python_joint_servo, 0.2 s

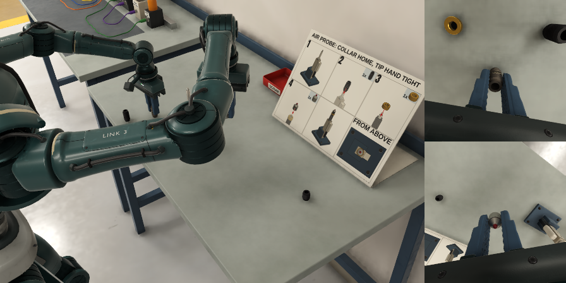R joints 98 42 -88 85 -84 97 -171, 520 -230 258, 0 0 -100, -57 82 0, 18. L joints 78 28 -97 63 86 -74 37, 569 200 37, 0 0 -100, 0 100 0, 18. Torso joints 466. Base. Camera -33 -880 850, 48 62 -62, 75 -66 -7
right.servo_j([1.711, 0.733, -1.543, 1.488, -1.473, 1.701, -2.988])
right.gripper.move(0.018)
left.servo_j([1.363, 0.485, -1.698, 1.103, 1.505, -1.291, 0.640])
left.gripper.move(0.018)
torso.move(0.466)
base.move(0.000, 0.000, 0.000)

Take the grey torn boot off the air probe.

right.gripper.move(0.000)
left.servo_j([1.352, 0.480, -1.698, 1.092, 1.500, -1.282, 0.635])
left.gripper.move(0.000)
